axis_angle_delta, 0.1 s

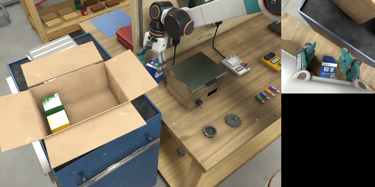R 169 -750 152, 29 10 -95, 34 -94 0, 87. Camera 599 -139 878, -34 -54 -77, -83 55 -3

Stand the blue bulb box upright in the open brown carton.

position: -0.5 -0.1 0.3; rotation: 0.02 -0.07 -1.00 6.4; gripper: 9.5
